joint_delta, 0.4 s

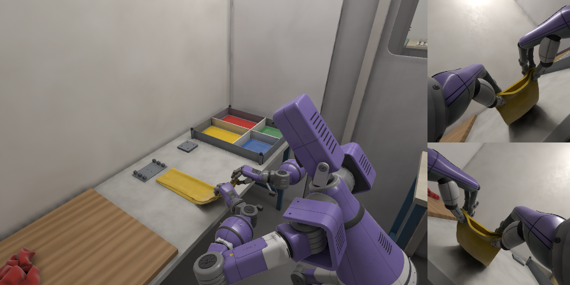R joints 82 48 -74 142 -21 -70 77, 500 -36 940, 72 25 -65, 62 21 76, 1, tips 17 36 126, 23 52 126, 4 51 125, -13 47 122. L joints 104 57 -96 142 -22 -65 94, 503 63 940, 70 -28 -66, -61 24 -75, 2, tips 15 -35 126, 19 -51 126, 4 -53 126, -13 -48 121. Torso joints 330. Base. Camera -30 791 1760, 53 -67 -52, -80 -60 -2

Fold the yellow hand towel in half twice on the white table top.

R632495564517772446432499t501522492i497486494m500495498r500501500 L651511539513781529415498t503475491i500514495m500507497r500500500 B500500500
